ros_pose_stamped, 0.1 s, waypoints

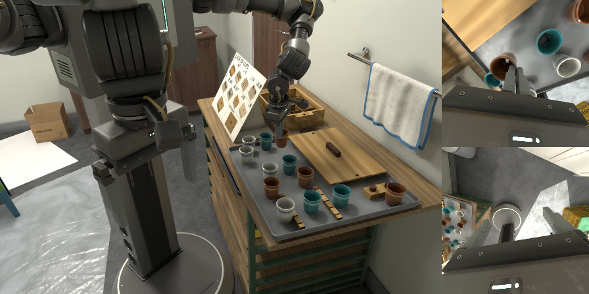R 544 -275 430, 0 0 -100, 0 -100 0, 110. L 277 403 123, -2 10 -99, 23 -97 -10, 5. Base. Camera 863 -449 718, -62 58 -53, 71 70 -7
right_pose: {position: {x: 0.5438, y: -0.2752, z: 0.4305}, orientation: {x: 1.000, y: 0.000, z: 0.000, w: 0.000}}
right_gripper: {position: 0.1100}
left_pose: {position: {x: 0.2772, y: 0.4032, z: 0.1231}, orientation: {x: -0.992, y: -0.118, z: 0.003, w: 0.050}}
left_gripper: {position: 0.0048}
base: {forward: 0.0000, left: 0.0000, turn_left: 0.000}

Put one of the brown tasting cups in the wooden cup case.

right_pose: {position: {x: 0.5433, y: -0.2753, z: 0.4299}, orientation: {x: 1.000, y: 0.000, z: 0.000, w: 0.000}}
left_pose: {position: {x: 0.2778, y: 0.4021, z: 0.1510}, orientation: {x: -0.992, y: -0.118, z: 0.007, w: 0.050}}
left_gripper: {position: 0.0000}
base: {forward: 0.0000, left: 0.0000, turn_left: -0.001}
